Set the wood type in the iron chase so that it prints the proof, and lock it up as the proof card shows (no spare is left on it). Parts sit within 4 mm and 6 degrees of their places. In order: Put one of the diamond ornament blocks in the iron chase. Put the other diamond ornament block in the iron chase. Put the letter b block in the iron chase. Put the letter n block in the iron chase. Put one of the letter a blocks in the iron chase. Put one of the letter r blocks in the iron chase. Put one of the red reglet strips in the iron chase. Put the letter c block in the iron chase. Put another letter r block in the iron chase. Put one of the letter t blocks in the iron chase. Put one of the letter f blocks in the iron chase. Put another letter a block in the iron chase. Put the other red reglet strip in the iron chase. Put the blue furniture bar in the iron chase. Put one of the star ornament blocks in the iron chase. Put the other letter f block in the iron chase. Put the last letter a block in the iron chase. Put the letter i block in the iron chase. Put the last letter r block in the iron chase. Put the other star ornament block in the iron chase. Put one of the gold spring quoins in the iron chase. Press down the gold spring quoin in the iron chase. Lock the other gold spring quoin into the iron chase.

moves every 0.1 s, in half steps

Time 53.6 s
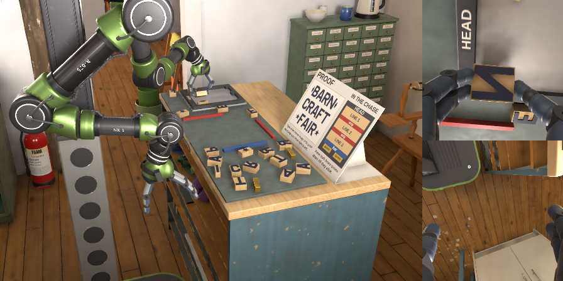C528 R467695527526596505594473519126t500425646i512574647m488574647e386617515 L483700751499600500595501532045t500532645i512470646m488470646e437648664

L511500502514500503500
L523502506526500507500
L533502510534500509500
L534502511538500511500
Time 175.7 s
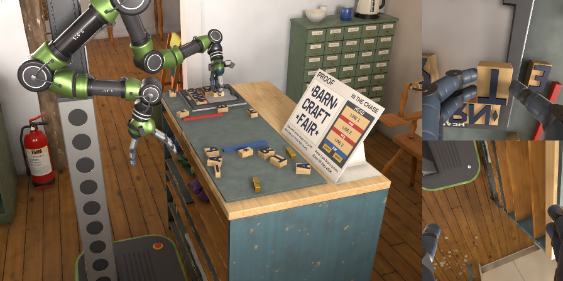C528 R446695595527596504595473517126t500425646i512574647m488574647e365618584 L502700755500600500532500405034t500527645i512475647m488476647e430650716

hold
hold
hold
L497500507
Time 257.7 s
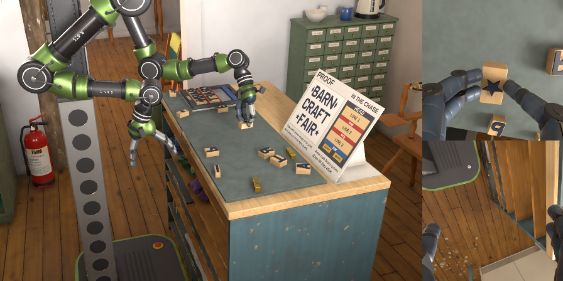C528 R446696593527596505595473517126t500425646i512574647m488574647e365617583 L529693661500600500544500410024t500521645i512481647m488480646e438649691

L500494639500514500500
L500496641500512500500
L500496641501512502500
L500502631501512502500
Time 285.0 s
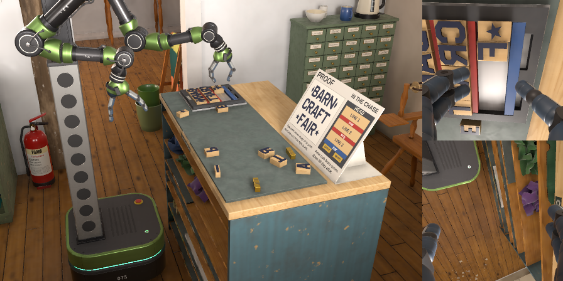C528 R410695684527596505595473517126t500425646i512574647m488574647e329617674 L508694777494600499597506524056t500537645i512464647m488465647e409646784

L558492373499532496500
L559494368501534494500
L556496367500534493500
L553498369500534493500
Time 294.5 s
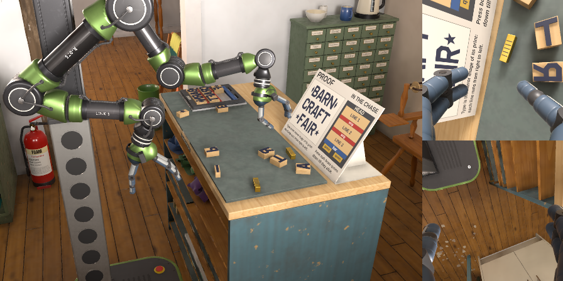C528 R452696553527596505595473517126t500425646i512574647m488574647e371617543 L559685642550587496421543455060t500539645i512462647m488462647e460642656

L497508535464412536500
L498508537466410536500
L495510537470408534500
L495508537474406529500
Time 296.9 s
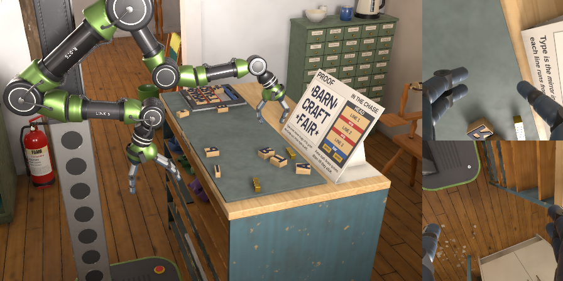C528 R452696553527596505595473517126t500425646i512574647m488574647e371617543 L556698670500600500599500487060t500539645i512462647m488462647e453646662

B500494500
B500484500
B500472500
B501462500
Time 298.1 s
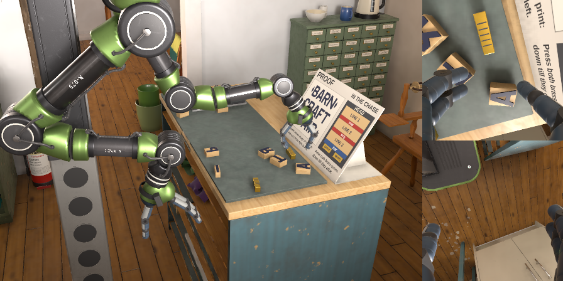C528 R470696497526596505595473517126t500425646i512574647m488574647e388617490 L574698615500600501599500487060t500539645i512462647m488462647e469646610

B501460500
B501469500
B500480500
hold
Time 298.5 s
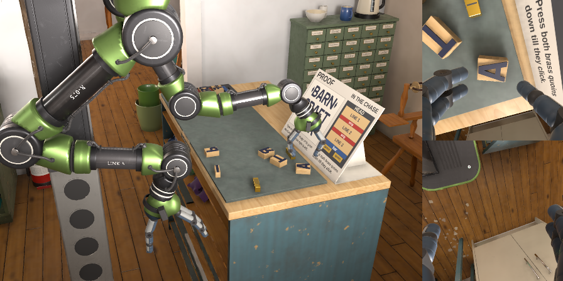C528 R474696485526596505595473517126t500425646i512574647m488574647e392617476 L578698603500600501599500487060t500539645i512462647m488462647e474646596

hold
hold
hold
hold
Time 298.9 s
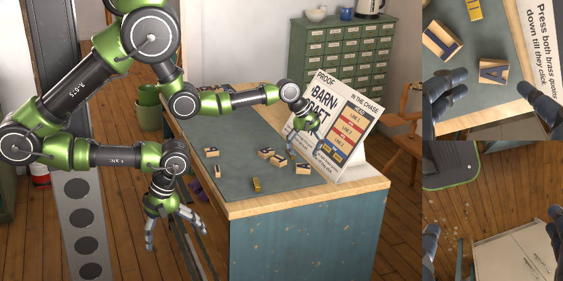C528 R473695487527596505595473517126t500425646i512574647m488574647e392617476 L577698605500600500599500487060t500539645i512462647m488462647e474646596

hold
hold
hold
hold
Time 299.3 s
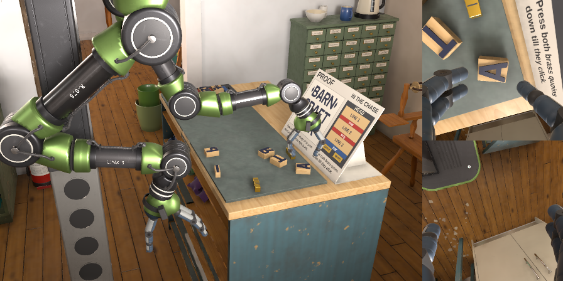C528 R474696486526596505595473517126t500425646i512574647m488574647e392617476 L577698604500600501599500487060t500539645i512462647m488462647e474646596

hold
L497506499
L499512498
L498512497
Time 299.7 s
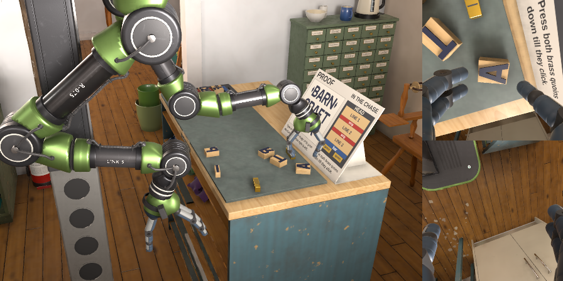C528 R474695487527596505595473517126t500425646i512574647m488574647e392617476 L577699604500600500599500487060t500539645i512462647m488462647e474646596

hold
hold
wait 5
L499500498
hold
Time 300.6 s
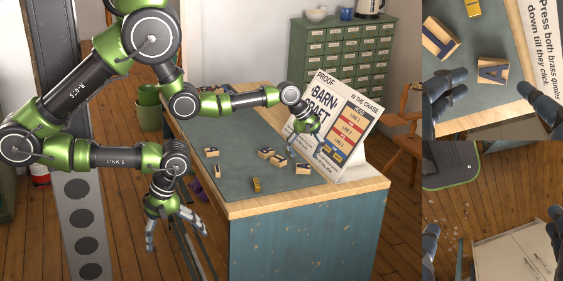C528 R474696487527596505595473517126t500425646i512574647m488574647e392617476 L577700604500600501599500487060t500539645i512462647m488462647e474646596

hold
hold
L499516498
L501532497
L501544497
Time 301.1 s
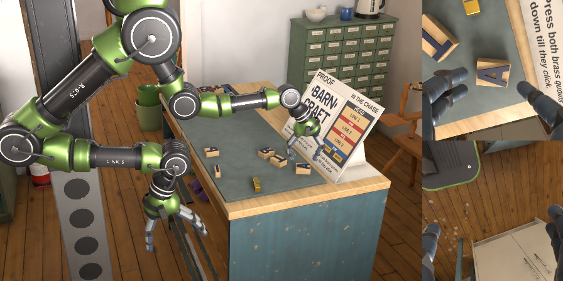C528 R474696487527596505595473517126t500425646i512574647m488574647e392617476 L577703603500600501599500487060t500539645i512462647m488462647e474646596

L499544498
L499536498
L497528499
L497516499
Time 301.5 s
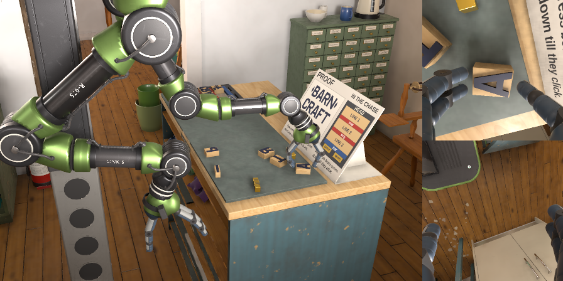C528 R474696487527596505595473517126t500425646i512574647m488574647e392617476 L577709603500600501599500487060t500539645i512462647m488462647e474645596

L497510499
hold
hold
hold
Lt500496500i500504500m500504500
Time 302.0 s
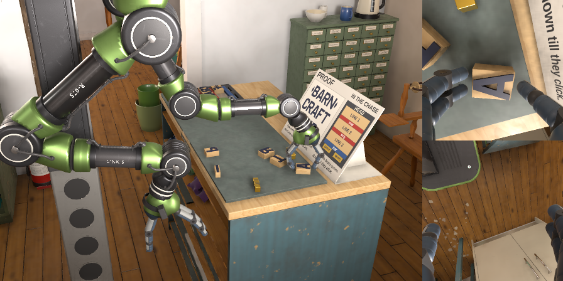C528 R474696487527596505595473517126t500425646i512574647m488574647e392617476 L577710603500600501599500487060t500539645i512462647m488462647e474645596

Lt500495500i500505500m500505500
Lt500495500i500505500m500505500
Lt500495500i500505500m500505500
Lt500495500i500505500m500505500
Lt500499500i500506500m500505500
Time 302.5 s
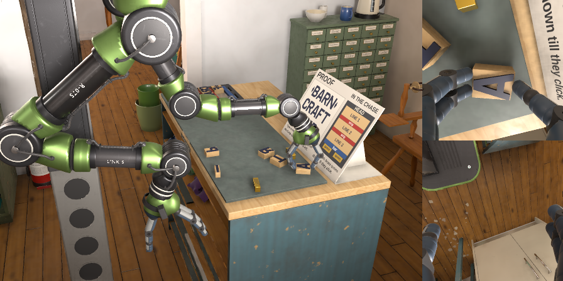C528 R474696487527596505595473517126t500425646i512574647m488574647e392617476 L577710603500600501599500487048t500533645i512468647m488468647e474645596

Lt500498500i500502500m500502500
Lt500493499i500505499m500504499
Lt500488497i500507498m500506498
Lt500488497i500508498m500507498
L499496498t500488497i500510497m500509498
L499488498t500489498i500510498
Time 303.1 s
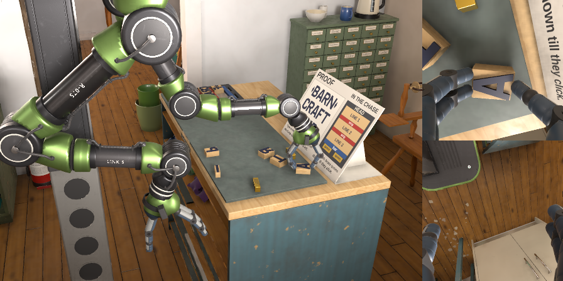C528 R474696487527596505595473517126t500425646i512574647m488574647e392617476 L577710603500600501599500487045t500531645i512469647m488469646e474645596

L499478498
L500462500
L499450503
L495444511500498500500
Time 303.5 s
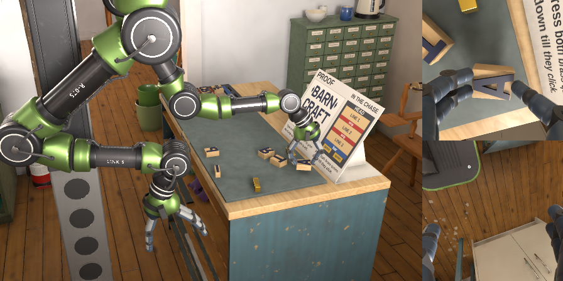C528 R474696487527596505595473517126t500425646i512574647m488574647e392617476 L577705603500600501599500487045t500531645i512469647m488469646e474646596

L490448521
L479454540499494503500
L470458563499492503500
L456462589499490503500
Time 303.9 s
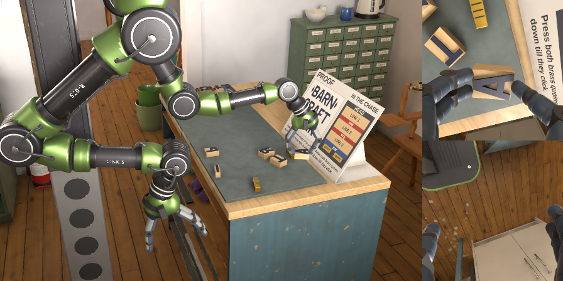C528 R474696487526596505595473517126t500425646i512574647m488574647e392617476 L575697609499600500600501490045t500531645i512469647m488469646e472646597

L446466610499488503500
L440476623499486503500
L442484629499484503500
L442488629499484503500
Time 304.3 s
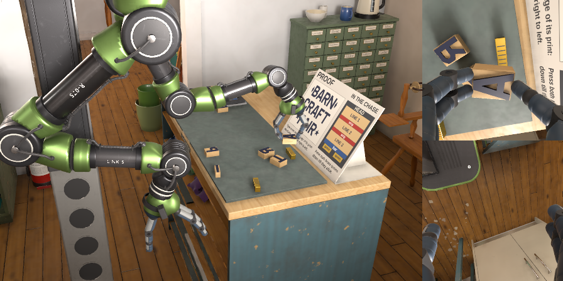C528 R474695487527596505595473517126t500425646i512574647m488574647e392617476 L566692629498600499600502498045t500531645i512469647m488469646e468648603

L442488629499484503500
L440490631501484504500
L440492631502484503500
L440494631502484503500
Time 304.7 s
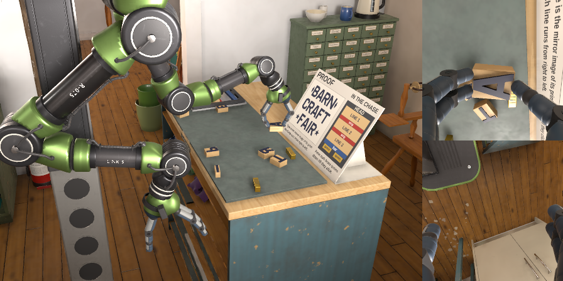C528 R474695487527596505595473517126t500425646i512574647m488574647e392617476 L556691652496600499600504507045t500531645i512469647m488469646e466647609

L440496631499486503500
L438496632499486503500
L437496630501484504500
L437498630502484503500
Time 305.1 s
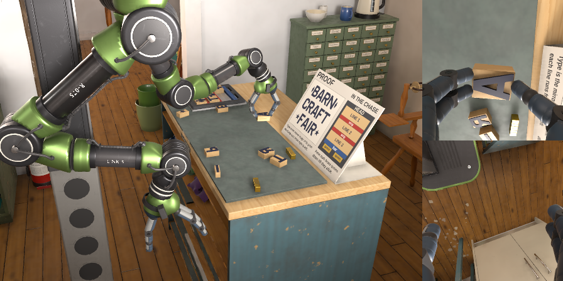C528 R474695487527596505595473517126t500425646i512574647m488574647e392617476 L547691671495600498599505515045t500531645i512469647m488469646e465645617

L439500629502484503500
L440506631502484503500
L442512629502484503500
L449520615501486502500
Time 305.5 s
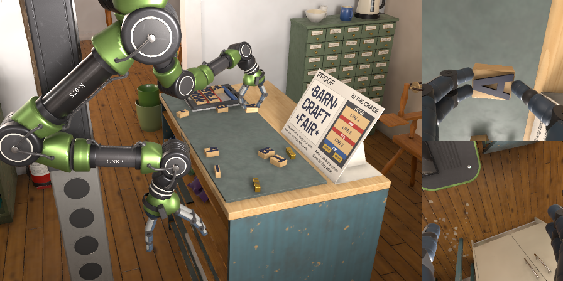C528 R474695487527596505595473517126t500425646i512574647m488574647e392617476 L536692697493600498596507526045t500531645i512469647m488469646e466641628

L456526593501490502500
L469528566501492502500
L481524541
L492516520
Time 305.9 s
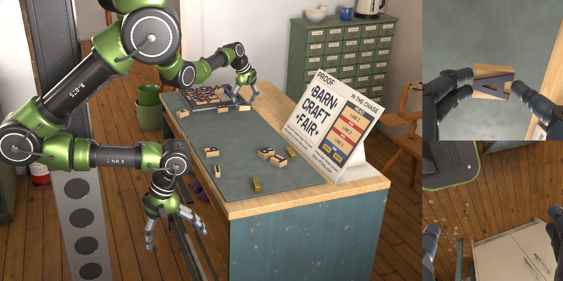C528 R474695487527596505595473517126t500425646i512574647m488574647e392617476 L530697710492600497595508531045t500531645i512469647m488469646e467636636

L496506508
hold
hold
hold
hold
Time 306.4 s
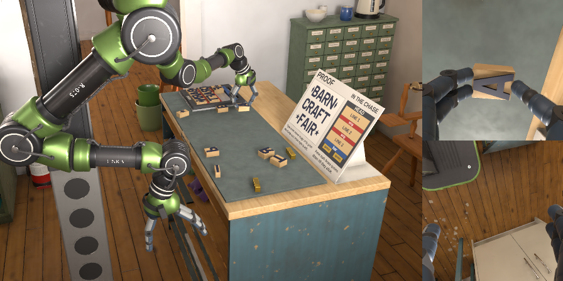C528 R474695487527596505595473517126t500425646i512574647m488574647e392617476 L529698712492600498595508531045t500531645i512469647m488469646e467636637

hold
L499496496
hold
hold
L499498496
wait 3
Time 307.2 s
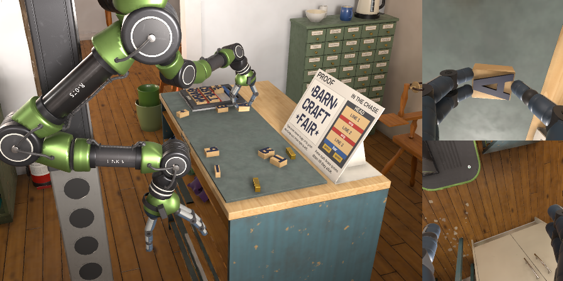C528 R474695487527596505595473517126t500425646i512574647m488574647e392617476 L529698711492600498595508531045t500531645i512469647m488469646e467636637

B500502500
B500509500
B500520500
B500531500
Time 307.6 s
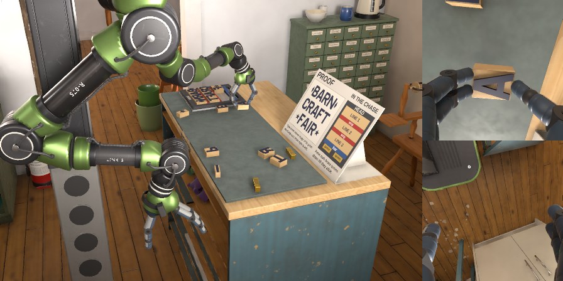C528 R472696491526596506595473517126t500425646i512574647m488574647e391617480 L528697715492600498595508531045t500531645i512469647m488469646e466636641

B499539500
B499546500
B499552500
B500556500
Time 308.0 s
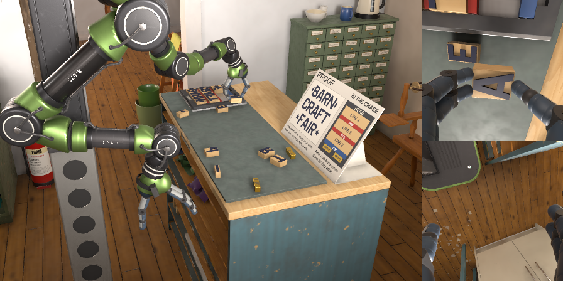C528 R466695510527596505595473517126t500425646i512574647m488574647e385617499 L522698734492600498595508531045t500531645i512469647m488469646e459636660

B500557500
B499557500
B499555500
B500551500
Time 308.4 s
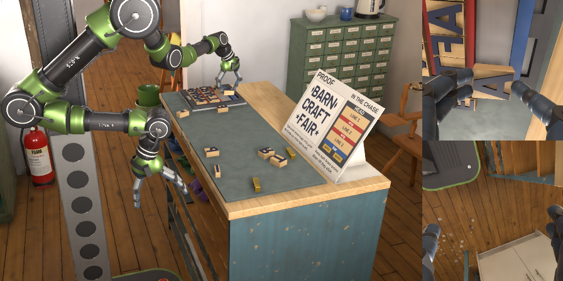C528 R459695534527596505595473517126t500425646i512574647m488574647e377617523 L514698758492600497595508531045t500531645i512469647m488469646e452636684

B500544500
B499537500
B499528500
B500518500
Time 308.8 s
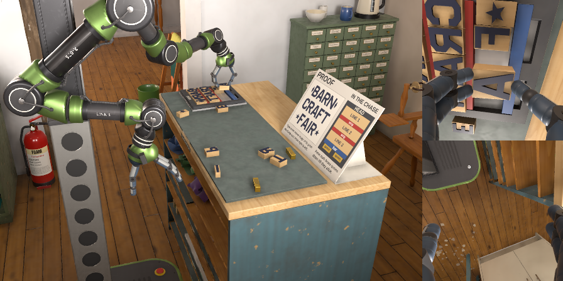C528 R453695551527596505595473517126t500425646i512574647m488574647e372618540 L509698775492600497595508531045t500531645i512469647m488469646e447636699

hold
hold
hold
hold
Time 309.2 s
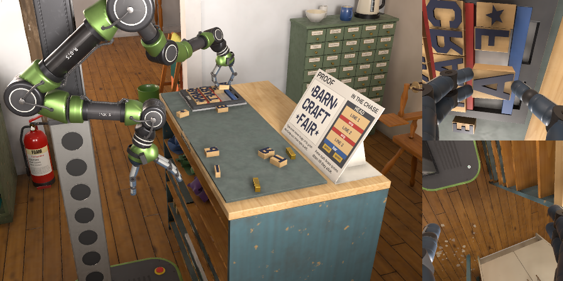C528 R453696551526596505595473517126t500425646i512574647m488574647e372618542 L509698775492600498595508531045t500531645i512469647m488469646e446636701

hold
hold
hold
hold
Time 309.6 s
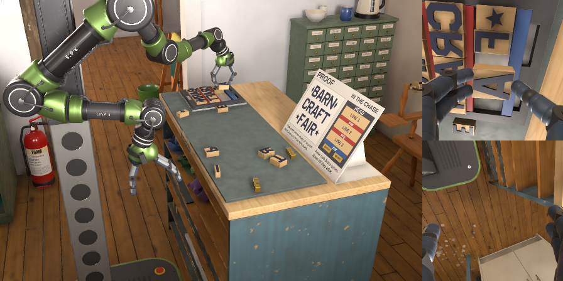C528 R453695552527596505595473517126t500425646i512574647m488574647e372617540 L509698776492600497595508531045t500531645i512469647m488469646e446636701

hold
hold
L499504496
L499510498
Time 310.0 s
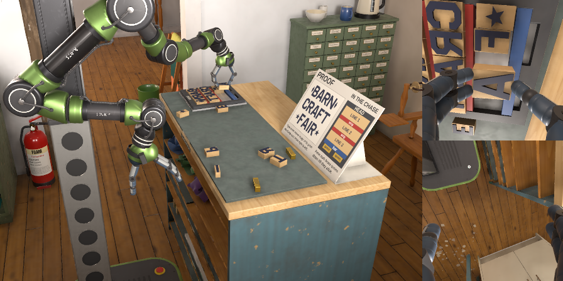C528 R453695551527596505595473517126t500425646i512574647m488574647e372617541 L509698775492600498595508531045t500531645i512469647m488469646e446636701

hold
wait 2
L498498497
hold
hold
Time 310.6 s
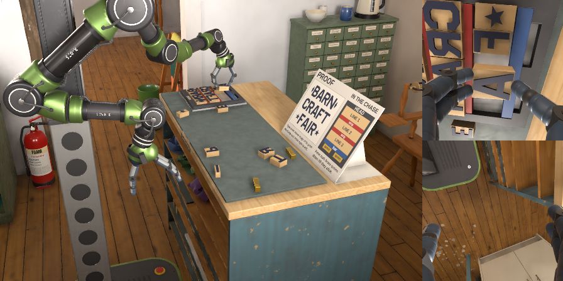C528 R453695551527596505595473517126t500425646i512574647m488574647e372617541 L509700776492600498595508531045t500531645i512469647m488469646e446636701

hold
L491498504502498499500
L482500509502498496500
L484504508
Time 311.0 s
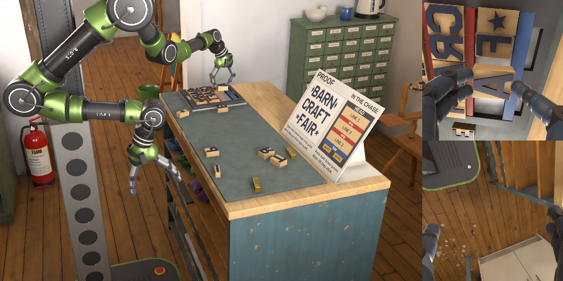C528 R453695551527596505595473517126t500425646i512574647m488574647e372617541 L508700776493600498595507532045t500531645i512469647m488469646e445636701

L491506504
L497512499
L501518497
L501524497
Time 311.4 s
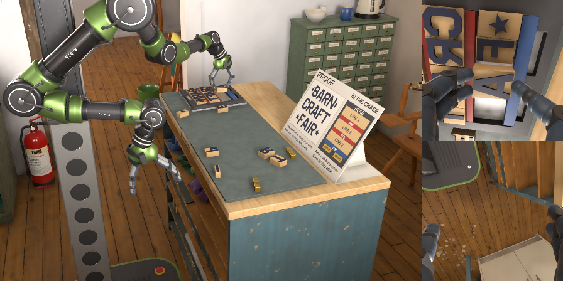C528 R453695551527596505595473517126t500425646i512574647m488574647e372617541 L507703777494600498595506532045t500531645i512469647m488469646e445637701

L499524498
L497520502
L496516505
hold
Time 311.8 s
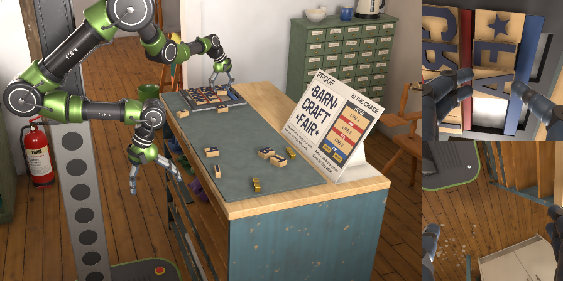C528 R453695551527596505595473517126t500425646i512574647m488574647e372617541 L506707778494600498595507532045t500531645i512469647m488469646e445636702

hold
L497498499
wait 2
Lt500494499i500505499m500504499
Lt500499500i500500501m500500501
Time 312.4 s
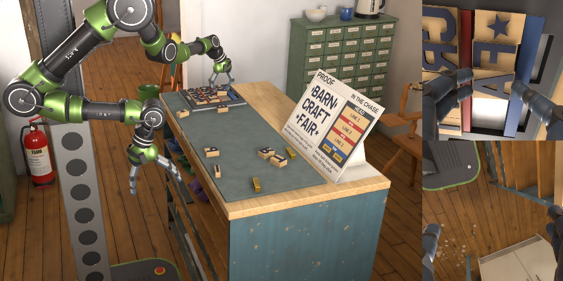C528 R453695551527596505595473517126t500425646i512574647m488574647e372617541 L506707778494600498595506532046t500532645i512469647m488469646e445636702

Lt500501500i500498500m500498500
Lt500503500i500497500m500497500
Lt500504500i500497500m500497500
Lt500503500i500497500m500498500
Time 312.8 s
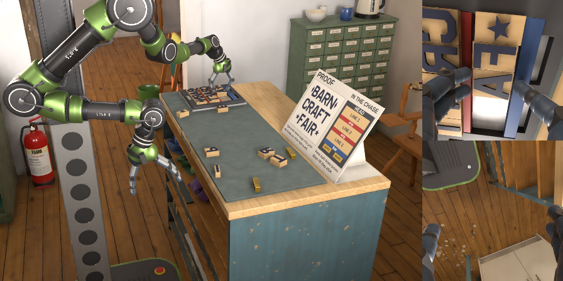C528 R453695551527596505595473517126t500425646i512574647m488574647e372617541 L506707778494600498595506532052t500535645i512466647m488466647e445636703

Lt500502500
Lm500499500
L501494497
L499484496
L499470496
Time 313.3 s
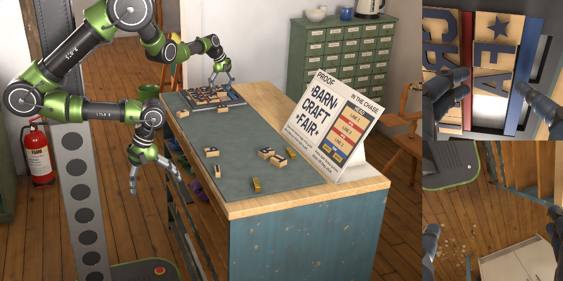C528 R453695551527596505595473517126t500425646i512574647m488574647e372617541 L506705778494600498595506532055t500536645i512464647m488465647e445636702

L499456498
L497452492500502500500
L499458484500504500500
L496466462500510500500
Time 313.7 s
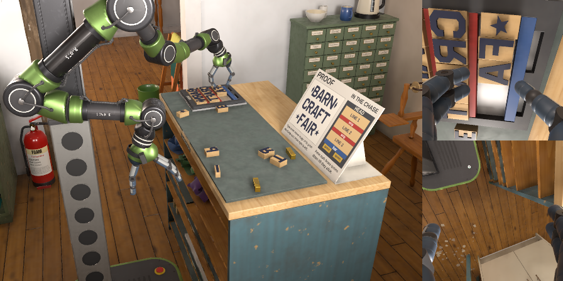C528 R453695551527596505595473517126t500425646i512574647m488574647e372617541 L506698777494600499595506530055t500536645i512464647m488465647e444637701

L495470438500518500500
L492472407497526499500
L494472377497534499500
L491476355497540499500
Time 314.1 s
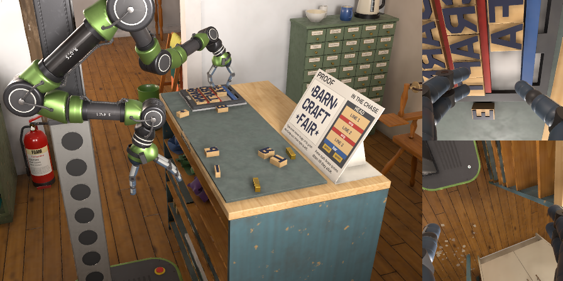C528 R453695551527596505595473517126t500425646i512574647m488574647e372618541 L505694761494600499599506515055t500536645i512464647m488465647e440643692

L493478344497544499500
L492484342496546498500
L494494341496546498500
L492500342496546498500
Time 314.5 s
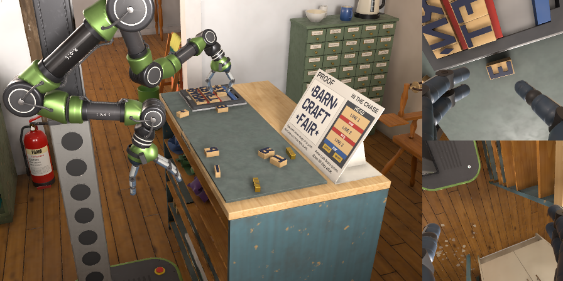C528 R453695551527596505595473517126t500425646i512574647m488574647e372618541 L504692734495600500599505489055t500536645i512464647m488465647e433650676

L490498344497544499500
L490496344497544499500
L494494341497546499500
L495496343496546498500
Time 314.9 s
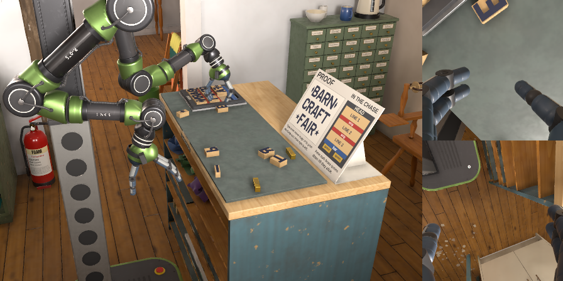C528 R453695551527596505595473517126t500425646i512574647m488574647e372618541 L503691708496600501593504463055t500536645i512464647m488465647e424654664

L493498344496546498500
L490502344496544498500
L489504345497544499500
L490506344499546498500
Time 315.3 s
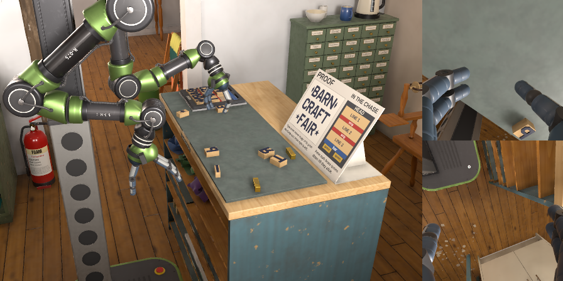C528 R453695551527596505595473517126t500425646i512574647m488574647e372618541 L502691685497600501582503443055t500536645i512464647m488465647e415655656

L492506342499546498500
L494506341496546498500
L496508345496544498500
L497508346496544498500
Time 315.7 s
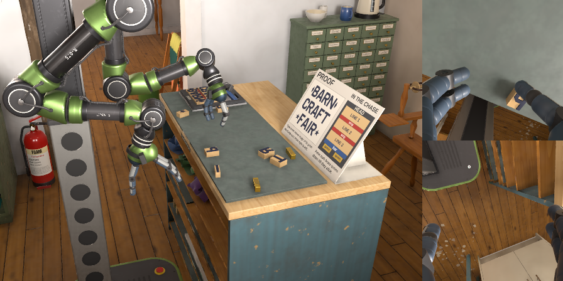C528 R453695551527596505595473517126t500425646i512574647m488574647e372617541 L500692655498600501561502421055t500536645i512464647m488465647e408654654

L495506347497544499500
L494506346497546499500
L490510344497546499500
L489516342497546499500
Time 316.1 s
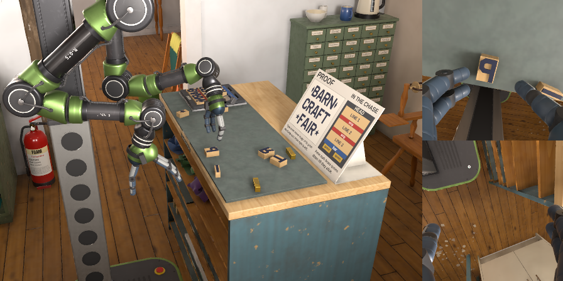C528 R453695551527596505595473517126t500425646i512574647m488574647e372617541 L499693632499600502541502409055t500536645i512464647m488465647e409654656

L489522342497544499500
L493524354496542498500
L494526375497536499500
L497526404497528499500
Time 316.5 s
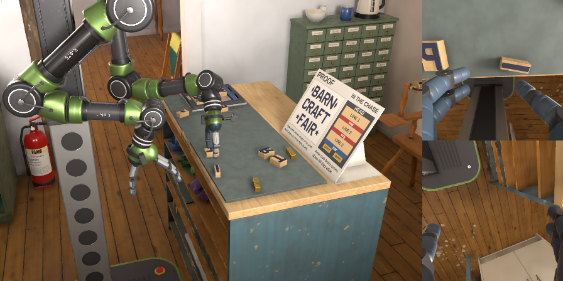C528 R453695551527596505595473517126t500425646i512574647m488574647e372617541 L498697608500600502517502402055t500536645i512464647m488465647e416655655

L497526433497520499500
L498522461
L498512479499506498500
hold
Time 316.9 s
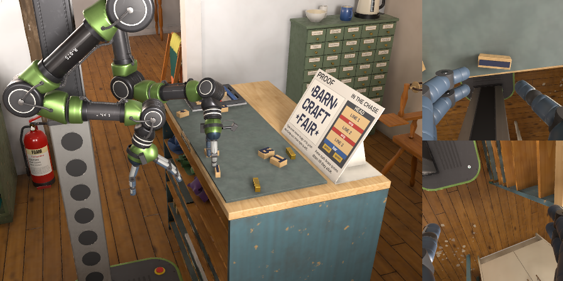C528 R453696551527596505595473517126t500425646i512574647m488574647e372617541 L497701599500600501508501400055t500536645i512464647m488465647e419654653

hold
L500500500
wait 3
L499502503
L501502504
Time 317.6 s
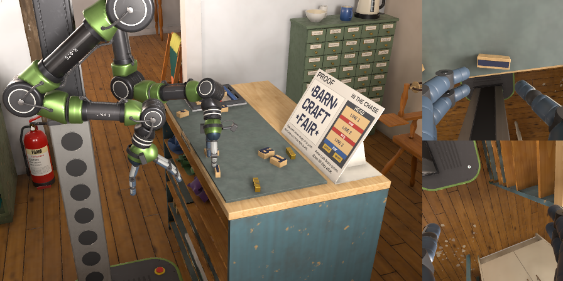C528 R453696551527596505595473517126t500425646i512574647m488574647e372617541 L497701599500600501508501400055t500536645i512464647m488465647e419654653

hold
L499500503
hold
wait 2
L513504498t500502501i500499500m500498500
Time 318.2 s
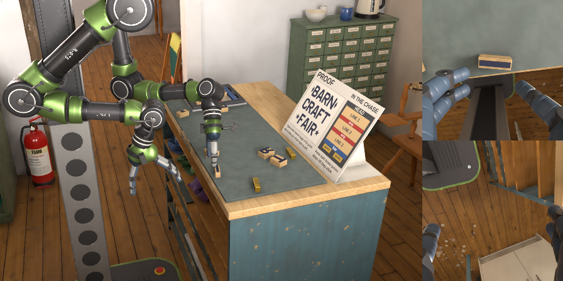C528 R453696551527596505595473517126t500425646i512574647m488574647e372617541 L497701599500600501508501400055t500536645i512464647m488465647e419654653

L527510497498498501500
L527518497t500502500
L514524500
L506530501
